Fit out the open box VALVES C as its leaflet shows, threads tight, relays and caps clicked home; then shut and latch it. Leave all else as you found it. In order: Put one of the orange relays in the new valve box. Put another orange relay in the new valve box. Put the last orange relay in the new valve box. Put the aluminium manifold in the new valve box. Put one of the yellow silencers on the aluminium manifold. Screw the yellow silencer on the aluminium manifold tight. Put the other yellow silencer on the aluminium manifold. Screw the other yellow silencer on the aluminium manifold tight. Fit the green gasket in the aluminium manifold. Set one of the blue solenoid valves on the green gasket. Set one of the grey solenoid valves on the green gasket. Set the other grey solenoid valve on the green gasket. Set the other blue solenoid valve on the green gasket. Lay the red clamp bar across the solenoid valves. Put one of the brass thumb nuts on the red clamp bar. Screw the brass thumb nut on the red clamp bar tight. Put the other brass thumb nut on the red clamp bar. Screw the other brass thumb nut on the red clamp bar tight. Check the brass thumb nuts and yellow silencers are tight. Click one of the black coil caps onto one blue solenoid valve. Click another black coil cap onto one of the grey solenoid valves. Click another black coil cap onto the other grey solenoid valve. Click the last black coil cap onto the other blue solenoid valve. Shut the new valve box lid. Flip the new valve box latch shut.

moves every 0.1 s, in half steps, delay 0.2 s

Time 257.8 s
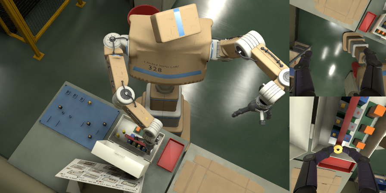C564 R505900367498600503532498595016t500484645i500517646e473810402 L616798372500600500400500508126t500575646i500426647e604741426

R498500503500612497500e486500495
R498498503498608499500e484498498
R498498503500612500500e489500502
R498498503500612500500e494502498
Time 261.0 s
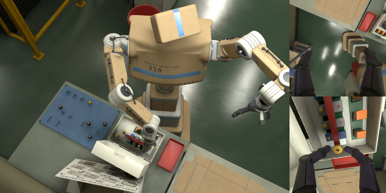C564 R504900367500600500558500581033t500475645i500525646e471802402 L616798372500600500400500508126t500575646i500426647e605741427

R498496503498394499500
R498500503500394500500e506506499
R499496502500396500500e506508499
R499498504500394500500e504504498
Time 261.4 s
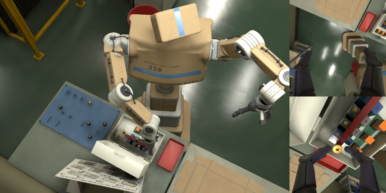C564 R504900367500600500481500598033t500475645i500525646e471801402 L616798372500600500400500508126t500575646i500426647e603740426

R498498503500394500500e504504501
R498496503500394500500e503504500 Le505504494
R498496503500396500500e504504501
R495498504500396500500e503502500 Le499500492
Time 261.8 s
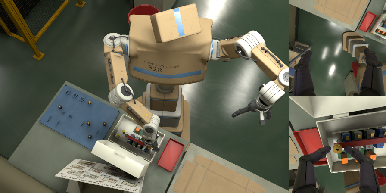C564 R504900367500600500416500555033t500475645i500525646e471802402 L615798372500600500400500508126t500575646i500426647e605741427

R496498505501394498500e503504500
R498496503501396498500t500504500i500495500
R499498504498396499500t500510500i500489500
R499498504498402499500t500510500i500489500
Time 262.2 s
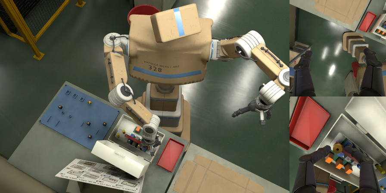C564 R504900367500600500402500478033t500475645i500525646e471802402 L616798372500600500400500508126t500575646i500426647e604740426

R498496503500440500500t500502501i500499500
R498496503500478500500t500505497i500487494
R499498502t500517491i500470484
Rt500528484i500458473
